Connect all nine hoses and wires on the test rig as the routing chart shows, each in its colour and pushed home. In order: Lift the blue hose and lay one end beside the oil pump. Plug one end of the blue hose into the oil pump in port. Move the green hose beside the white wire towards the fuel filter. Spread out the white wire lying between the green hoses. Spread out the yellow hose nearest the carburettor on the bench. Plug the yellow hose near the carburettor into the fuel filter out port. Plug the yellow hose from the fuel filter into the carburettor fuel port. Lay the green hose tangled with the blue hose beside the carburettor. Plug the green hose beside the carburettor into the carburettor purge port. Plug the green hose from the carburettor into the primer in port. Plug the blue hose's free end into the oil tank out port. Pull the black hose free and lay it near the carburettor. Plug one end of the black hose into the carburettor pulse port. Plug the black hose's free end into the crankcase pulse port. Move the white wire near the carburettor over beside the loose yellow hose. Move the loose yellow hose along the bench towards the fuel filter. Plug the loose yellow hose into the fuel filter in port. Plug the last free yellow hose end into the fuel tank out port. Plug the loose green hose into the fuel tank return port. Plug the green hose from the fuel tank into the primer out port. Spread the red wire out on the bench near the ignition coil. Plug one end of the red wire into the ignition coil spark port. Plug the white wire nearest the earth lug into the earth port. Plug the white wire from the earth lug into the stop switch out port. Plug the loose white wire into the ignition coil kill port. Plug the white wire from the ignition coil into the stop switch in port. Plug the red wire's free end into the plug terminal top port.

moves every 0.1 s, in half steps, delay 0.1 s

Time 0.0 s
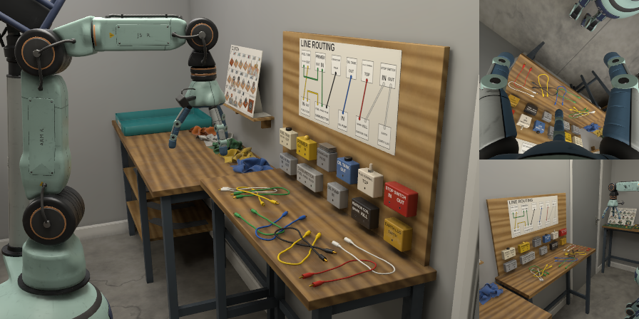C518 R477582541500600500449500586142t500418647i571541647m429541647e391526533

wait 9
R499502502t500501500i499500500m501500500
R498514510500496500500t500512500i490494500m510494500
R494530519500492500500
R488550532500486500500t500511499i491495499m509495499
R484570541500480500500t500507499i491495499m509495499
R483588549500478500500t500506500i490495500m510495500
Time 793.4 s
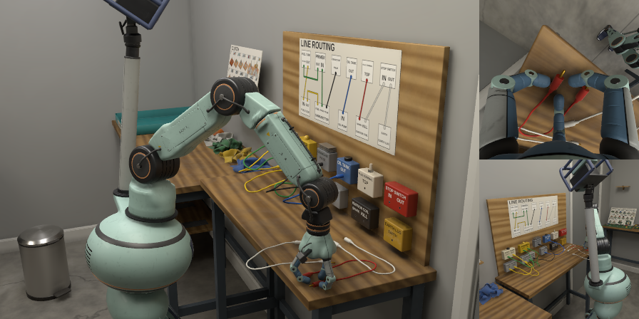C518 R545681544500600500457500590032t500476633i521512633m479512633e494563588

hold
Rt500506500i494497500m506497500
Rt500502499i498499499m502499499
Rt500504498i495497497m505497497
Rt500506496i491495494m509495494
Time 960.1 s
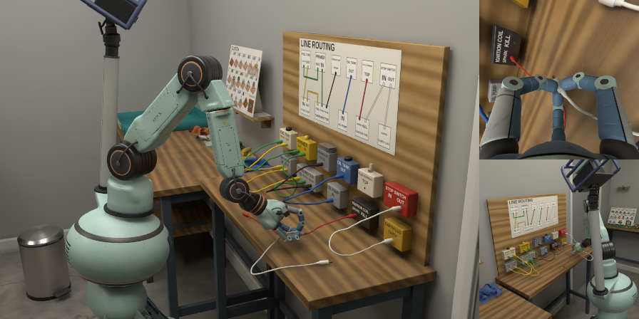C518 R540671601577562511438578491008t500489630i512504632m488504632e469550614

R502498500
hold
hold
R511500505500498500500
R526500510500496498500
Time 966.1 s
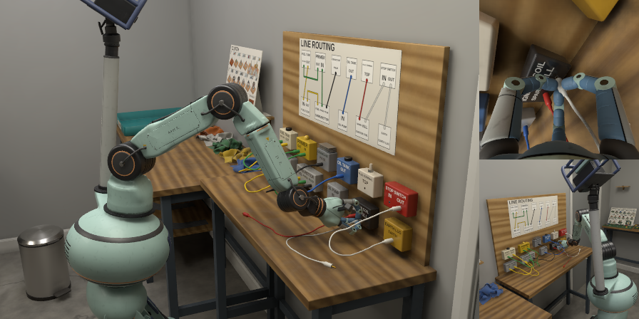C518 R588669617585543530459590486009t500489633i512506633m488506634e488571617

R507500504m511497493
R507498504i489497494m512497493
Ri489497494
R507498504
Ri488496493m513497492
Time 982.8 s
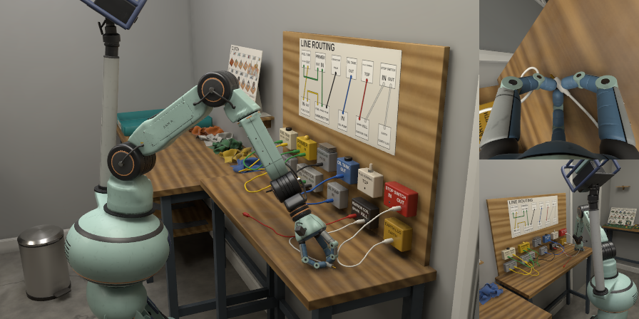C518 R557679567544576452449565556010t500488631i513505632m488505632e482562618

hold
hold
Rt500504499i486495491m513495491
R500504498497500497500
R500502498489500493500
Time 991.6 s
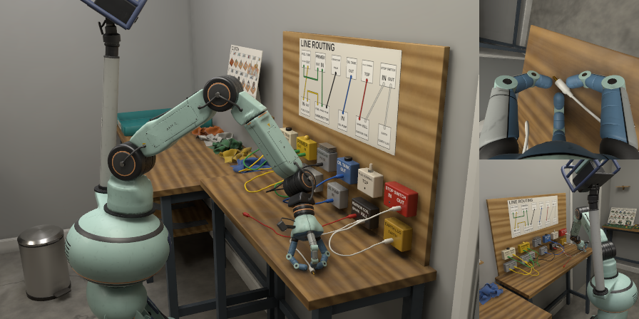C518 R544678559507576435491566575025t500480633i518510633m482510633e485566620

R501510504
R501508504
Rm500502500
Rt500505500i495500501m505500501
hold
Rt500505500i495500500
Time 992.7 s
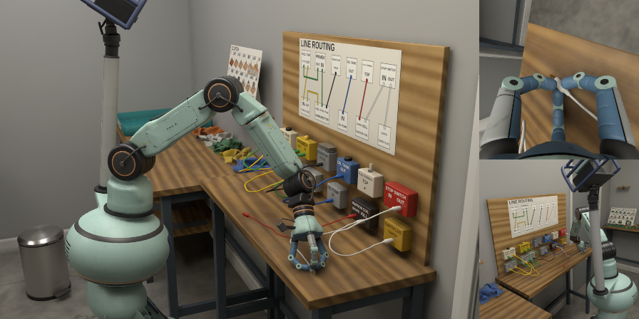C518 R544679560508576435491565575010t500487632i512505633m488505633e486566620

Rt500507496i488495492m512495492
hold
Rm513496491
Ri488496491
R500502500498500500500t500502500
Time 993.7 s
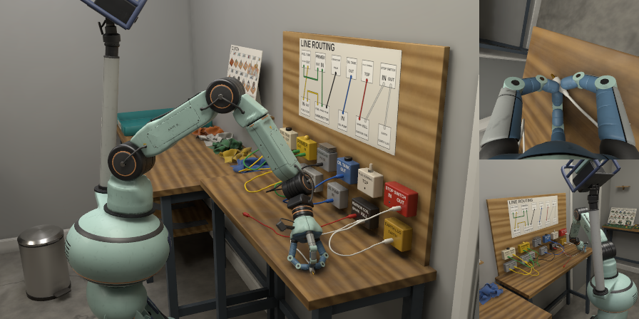C518 R544679560508569428492572569007t500491629i512504632m488504632e487568622

R500496502478500497500i487497491
R500492502486500497500i486496490
R500486500t500501501
R500480500502500500500
R500476500506500501500i486497490m515498490
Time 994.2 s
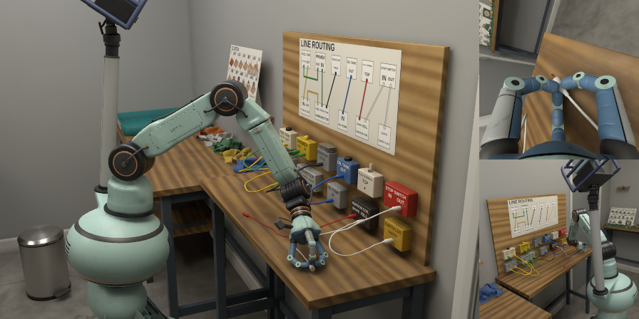C518 R544677560510558419493582557007t500491629i512505632m488504632e489570625

R502476499508500502500
R500480498508500502500
R500484500506500499500
R500490502
Rm515498490
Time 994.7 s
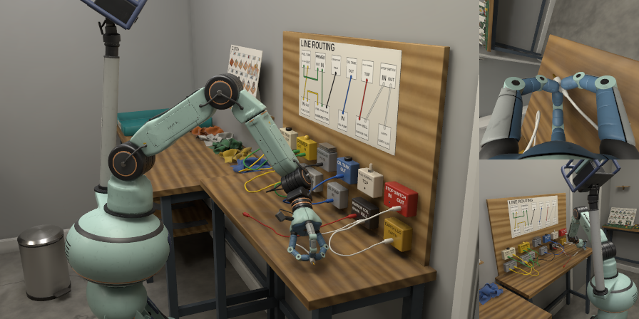C518 R544671560509562422493578562007t500491630i512505632m488504632e485565625

R500500500
Rt500500501
hold
R500498500
R500492500502496500500
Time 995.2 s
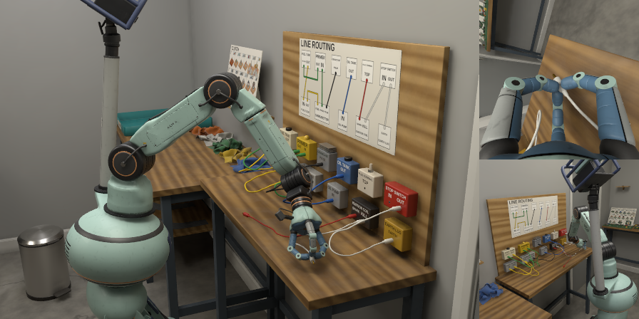C518 R544671560509563423493578562007t500491630i512505632m488504632e485564625

R502484500506490501500m515499489
R503474503508482502500
R507466504510476500500
R511458505512468501500
R515454508515462499500i485497489
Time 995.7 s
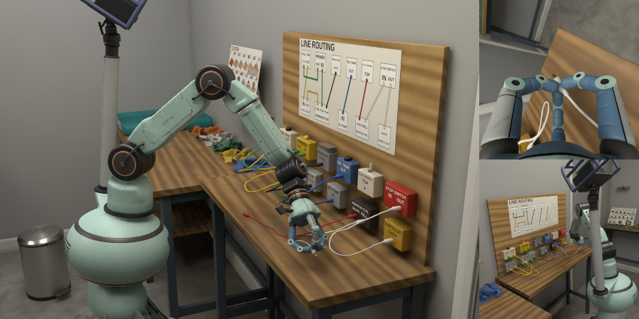C518 R545665561518567428484574565007t500491630i513505632m488504632e480558624

R520454513513460499500
R523456514511458498500
R527458517509456498500m514498490
R530462520507456498500
R534466523505454495500
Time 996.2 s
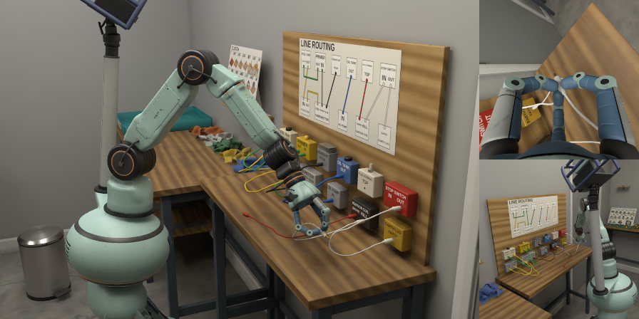C518 R552653566545574449457568560008t500490631i512505632m489505632e468547623

R539468526503454495500
R537472525503458497500
R536474523501462494500
R538474522499460494500i485498490m514498491
R541476524498456491500
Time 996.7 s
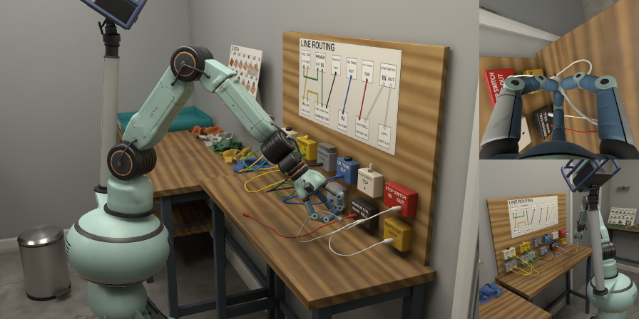C518 R562645572562572470441568543008t500490632i512505632m489505632e463544621

R545478525498452489500
R544482523497452489500
R544490521497452489500m514497490
R547498518497452487500
R550504514495452486500
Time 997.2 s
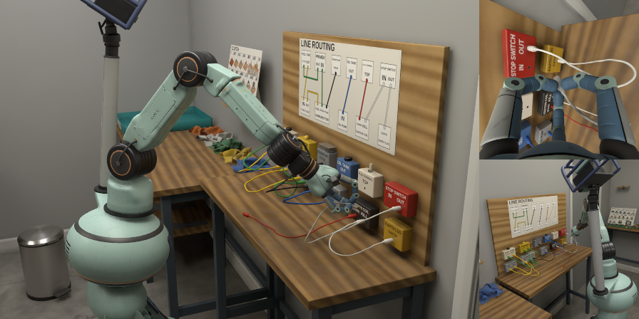C518 R575640581576565502435575510008t500490632i512505632m489505632e466547616

R551510512493454486500
R551514510496456485500
R552514513496462485500m514497491
R550510514497472487500t500502498
R540506514498484493500
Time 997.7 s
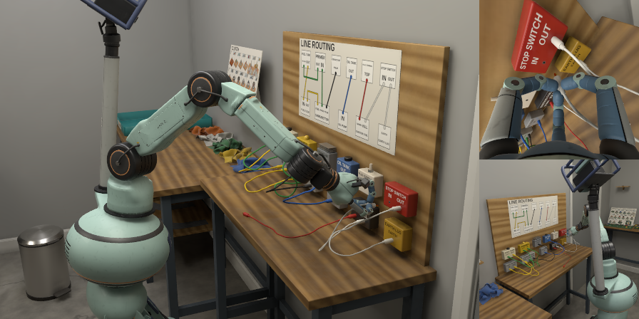C518 R589642585577557529447582482008t500490632i512505632m489505632e476560607

R526504510499494496500m514497490
Rt500506496i487494492m513494492
Rm513494491
hold
Rt500506496
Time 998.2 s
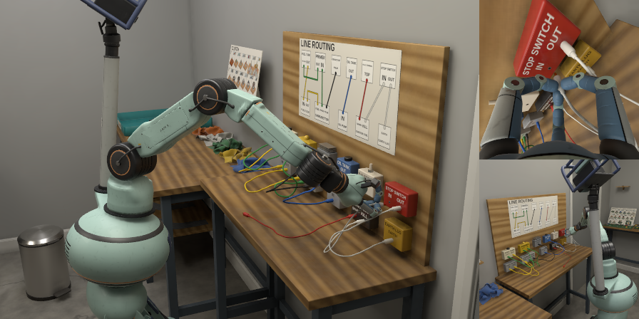C518 R594643587577555532450584478007t500490631i512505632m489505633e480565605

Ri488495492m512494492
Rt500505497i489495493m512495492
Ri489496493m511495493
Ri490496494m511496493
Rt500504498i491496494m510496494
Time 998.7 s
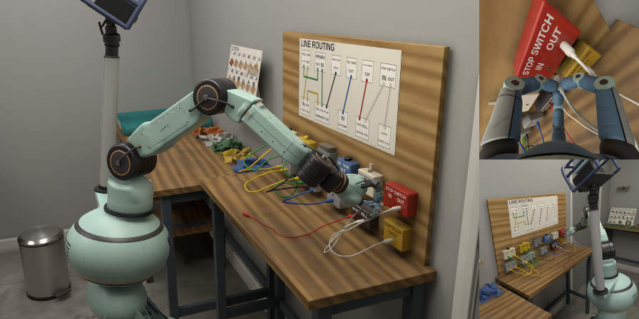C518 R593643587577555532450584479007t500490631i511505633m489505633e480565605

R504500501500500498500t500503498i492497495m509497494
R508498502503498495500m508497495
R510496502504498491500t500502499i493498496
R510498502505498489500m507498496
R510498502504498491500
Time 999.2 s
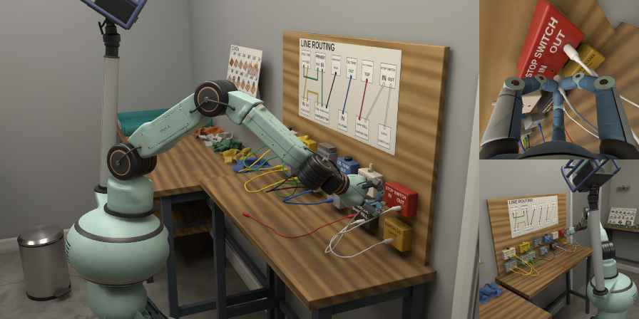C518 R595642587580550534454587480007t500490631i512505633m489505633e481567605

R507500504t500501499i494498497
R503502503m506498496
R503504505i495499497
R503504505
R503504505i494498497m507498496
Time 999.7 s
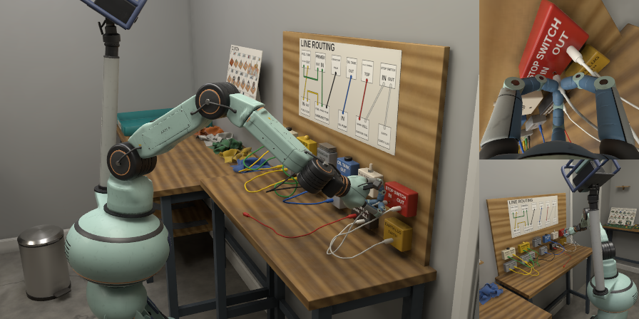C518 R596643588581547535457588481007t500490631i512505633m488505634e482568604

R505502503500500498500t500502499i493497496m508497495
R506500501503500497500t500503499i492497495m509497494
R506498499503500495500
R506498499501500494500
R506500499501502494500
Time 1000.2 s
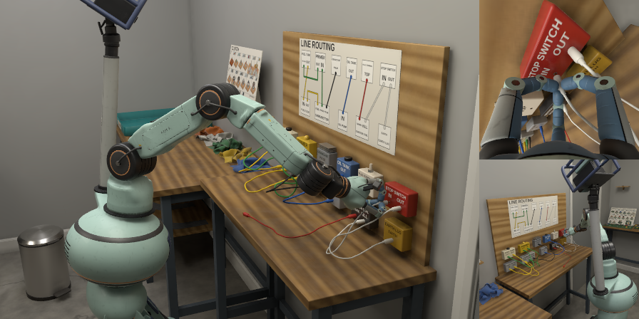C518 R597642588582544536459590482007t500491631i511506633m488505634e482569604

R504500501t500502499i493497496m508497495
Ri494497497m507497496
Rt500501499i494498497m507498496
Rm506498496
Rt500501500i495498498m506498497
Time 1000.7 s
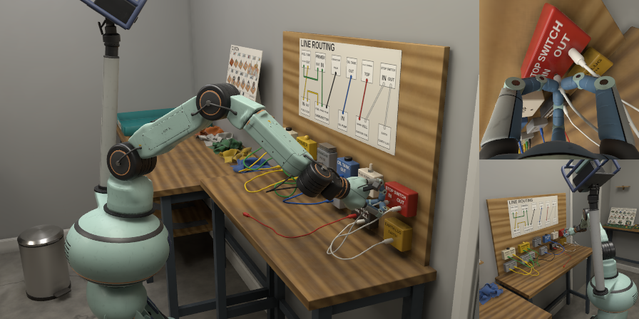C518 R597642588583542535461591483007t500491631i512505633m489505634e482569604

Rt500500501
hold
Rm505499497
Ri496499498m505499498
R505500503m504499498
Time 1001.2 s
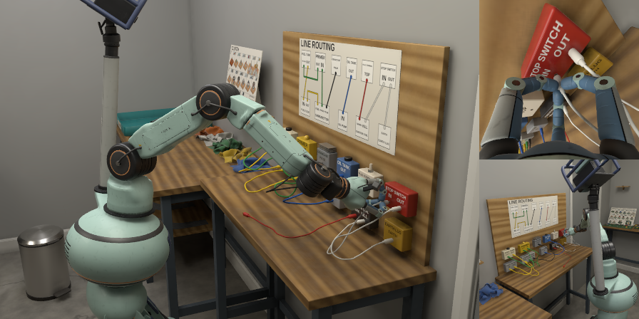C518 R597642588583542535461591483007t500490632i512505633m488505634e482569604

R507500504t500499500
R508502502i497499499
R508502502
R508500502i498500500m503500499
R502500500
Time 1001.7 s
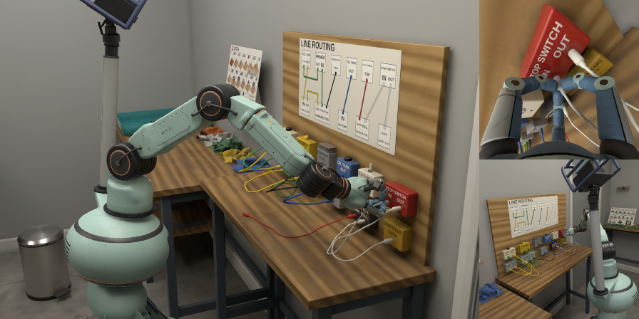C518 R598642588583543535461591483008t500490632i511506633m488505634e483569604

Ri497500499m503500498
R502502500m504500498
hold
Ri496499499m505500498
Ri496499498
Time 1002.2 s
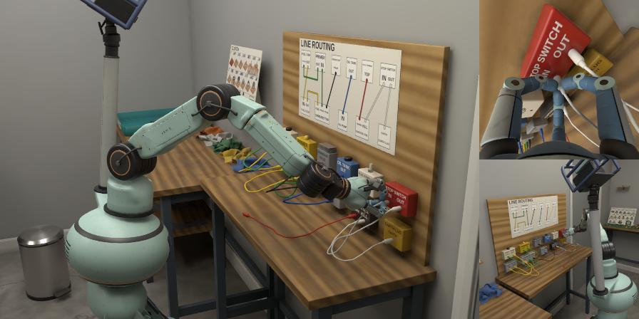C518 R598642588583542535461591483008t500490632i511506633m488506634e483569604

R504500501i495499498m505499497
R508500502m506499497
R510500502
R512500503i494499498m507499497
R511498505
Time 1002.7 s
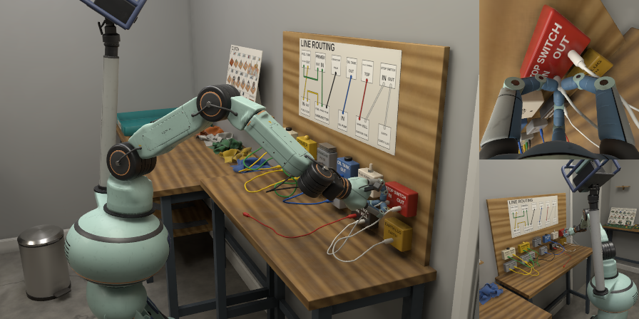C518 R598642588583543535461590483008t500490632i511506633m488507633e483570604

R511498505i494498497m507498496
R511500505502498500500m508497496
R511500507
R511500507i493497497m509496496
hold
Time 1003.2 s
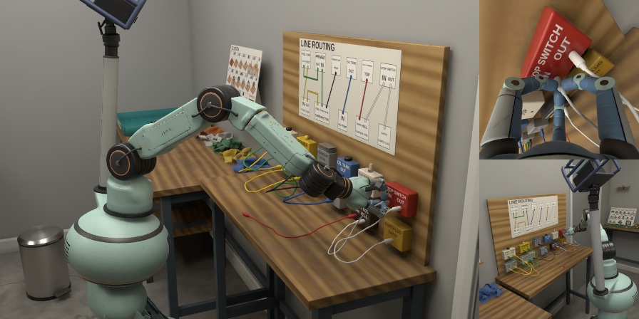C518 R599642588583543536460590484009t500490632i511507633m488507633e483570604

hold
Rm510496495
Ri492497497
Ri494498497m509497495
Rt500504500i498499499m503499498
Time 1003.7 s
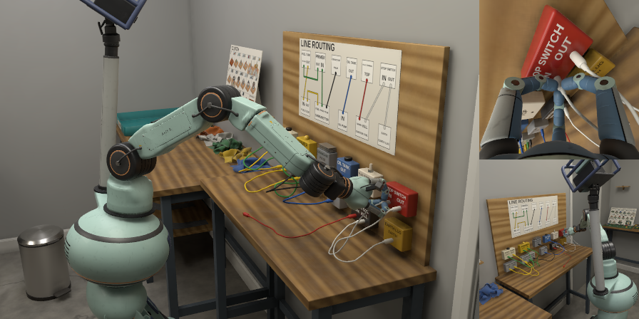C518 R599642589583543536461590484008t500490632i511506633m489506634e483570604

R507500504500500498500m502499499
Rt500504500i499500499m501499499
R507500504500502498500t500503497i493496495m507495495
Rt500510492i484490487m517490486
Rt500516486i476485478m525485477
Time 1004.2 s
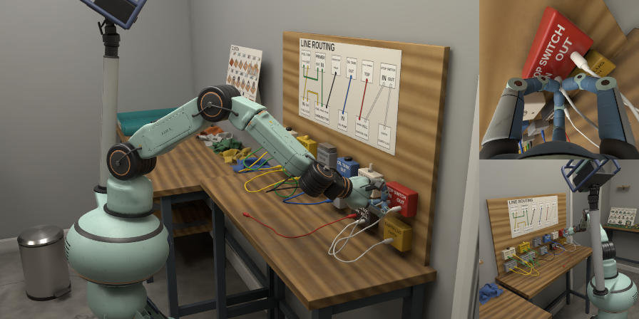C518 R599642589584542535461591485007t500492632i512507633m488507633e483570604

R506500501500500498500t500517485i475485476m526485475
R508500502500502498500
R507502504i475485475m526485474
R509502506
Rt500515488
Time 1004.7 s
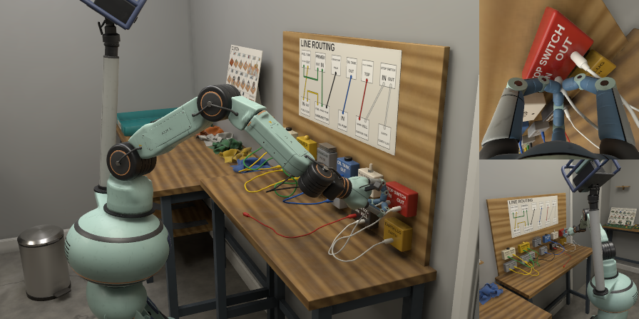C518 R599642589585541534462591485006t500495629i511508633m487505634e483570605

R509504504
R510504502
R510504502t500510494m524493479
R509500504m524493480
R509498506t500509496
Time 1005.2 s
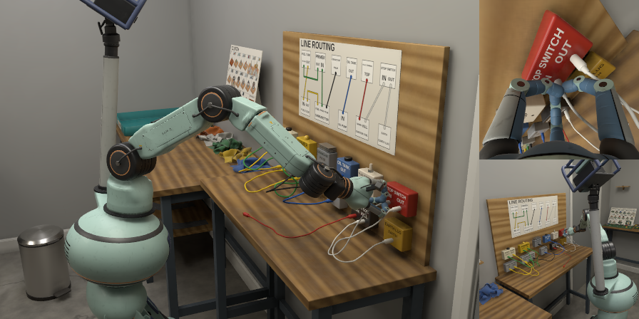C518 R600642588585541534462591485000t500499625i508509633m490499630e483570604

R508500510
R507502512t500509495
R507504512
R510506511
hold
hold
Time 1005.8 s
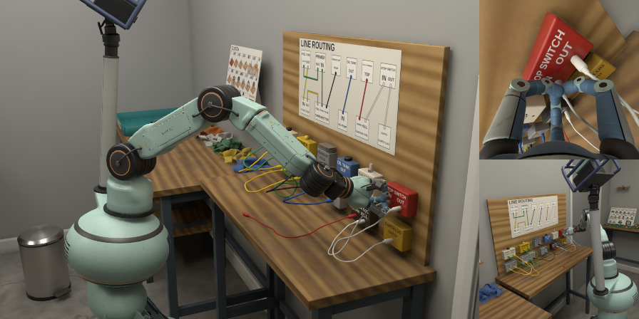C518 R600642588585541533462591485000t500499625i507510632m490499630e483570605

hold
R502506509
R497506505
R497506505
Rm525493479
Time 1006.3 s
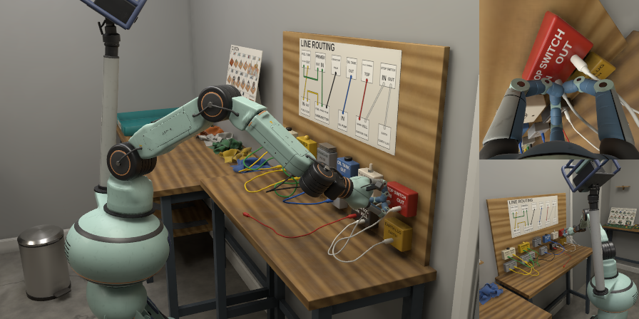C518 R600642588585541534462591485000t500499625i507510633m490499630e483570605

R499504506
Rt500510494i478482475
hold
hold
Rt500508496i480485478m521492482
R501502506t500496502i491491489m509498492
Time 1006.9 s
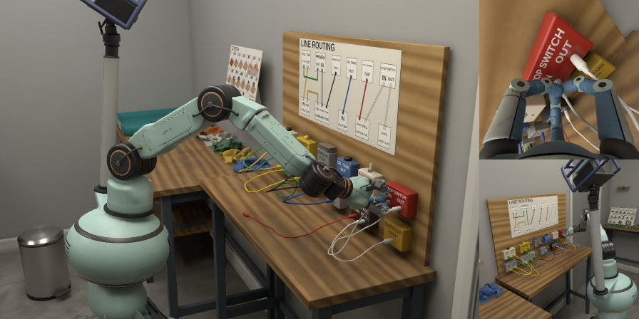C518 R600642588585541534462591485000t500499626i507509633m490499631e483570604

R499490504t500483506i506500498m495506500
R495474503t500481507i512504500m489510502
R488460499500498502500t500482506i514504500
R479456493496500507500m494509502
R463454483494500515500i504500500
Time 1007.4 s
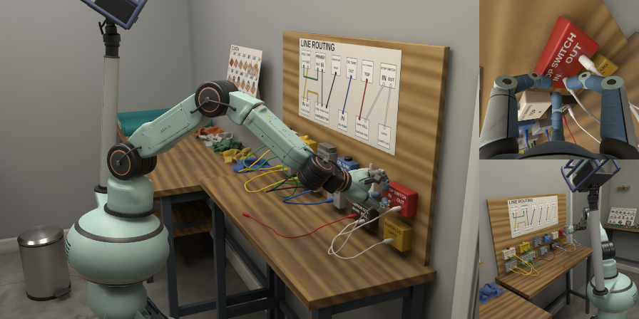C518 R598636588584542534461591484026t500479633i518511632m480507632e481567605

R449456480490500522500t500499500
R455462483490500522500
R468474488494500517500
R483488494
hold
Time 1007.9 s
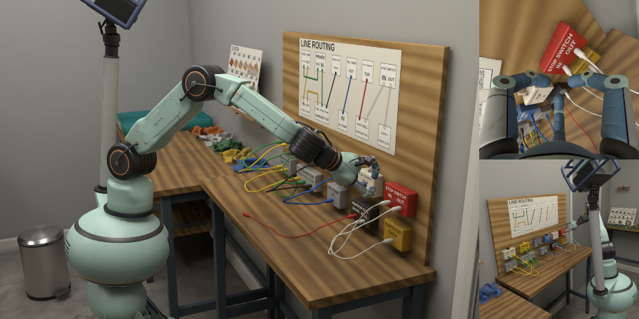C518 R588627584576557530447582479030t500477633i520511632m480511633e473556607

hold
hold
hold
R492498506496494507500t500502499i498499499m503499499
R482498514494488515500t500507497i492496496m509495495
R467500527488478524500t500503499i497499499m504498498
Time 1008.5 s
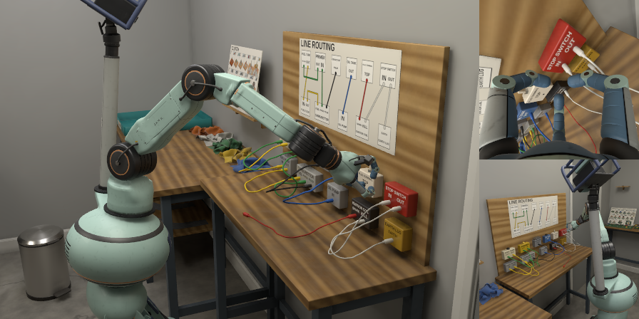C518 R587627585574559531445581477029t500477633i520511632m481511633e472556608

R451504540485468529500t500507496i491495495m509495494
R434506550480456530500t500498502i502501503m496502503
R419508561477448527500
R409508569478442522500
R407510570482438514500
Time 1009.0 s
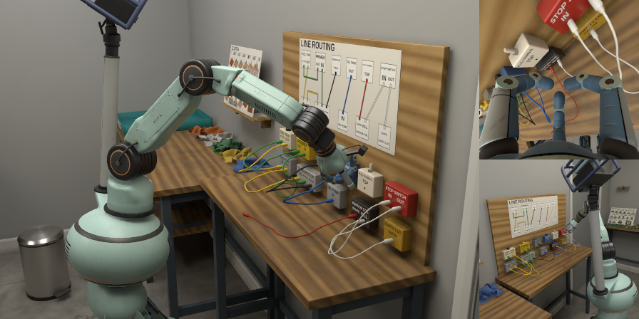C518 R571628596546579540441561447020t500481632i516509631m485509631e470552612

R405510570487436511500
R402510573492434508500
R400510575496432507500
R402510575499432506500
R402512573503432505500
